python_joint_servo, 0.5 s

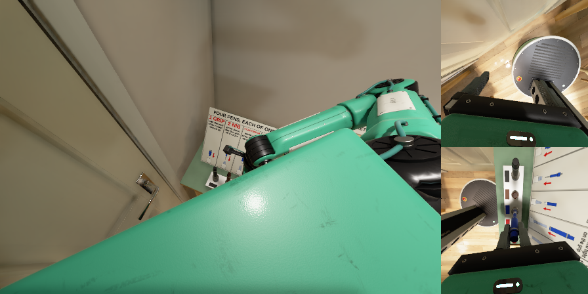R joints 47 61 -96 136 -139 73 -150, 298 -228 1006, 5 6 -100, 79 -61 0, 17. L joints -36 24 -19 96 8 -53 25, 130 289 706, 0 0 -100, 0 -100 0, 110. Torso joints 897. Base. Head -26 60. Camera 112 -30 1671, 45 -22 -87, -43 -90 0
right.servo_j([0.821, 1.068, -1.677, 2.377, -2.433, 1.277, -2.614])
right.gripper.move(0.017)
left.servo_j([-0.632, 0.422, -0.338, 1.668, 0.144, -0.934, 0.437])
left.gripper.move(0.110)
torso.move(0.897)
base.move(0.000, 0.000, 0.000)
head.move(-0.450, 1.050)

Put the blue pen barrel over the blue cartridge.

right.servo_j([0.807, 1.051, -1.684, 2.347, -2.447, 1.268, -2.616])
right.gripper.move(0.000)
